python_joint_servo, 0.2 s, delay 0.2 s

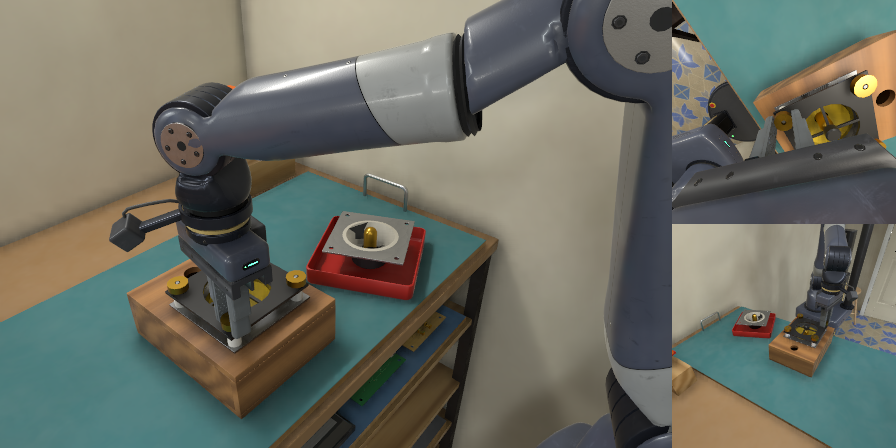R joints -29 26 79 0 75 122, 453 222 125, 0 0 -100, 100 -4 0, 24. Torso joints 430. Camera 67 421 511, 62 -58 -53, -68 -73 0
arm.servo_j([-0.514, 0.454, 1.381, -0.002, 1.306, 2.122])
arm.gripper.move(0.024)
torso.move(0.430)

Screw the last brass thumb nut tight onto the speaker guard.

arm.servo_j([-0.518, 0.455, 1.379, -0.001, 1.314, 2.862])
arm.gripper.move(0.000)
